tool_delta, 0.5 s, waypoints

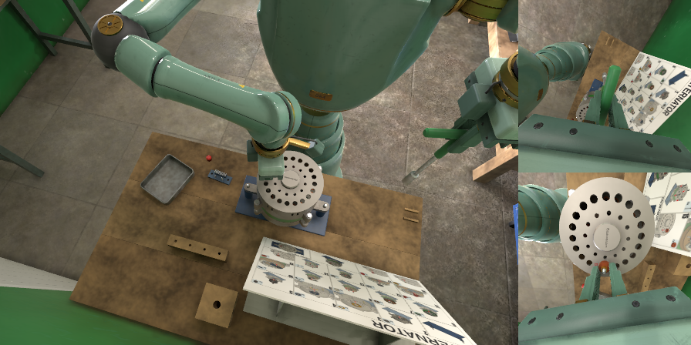R 23 603 277, 0 100 0, 4 0 -100, 18. L 316 403 238, -1 100 0, -5 0 -100, 14. Base. Camera 1574, 0 91 41, 100 0 0

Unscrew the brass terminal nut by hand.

R500500500500500530500 L500500499500500500486 B500500500
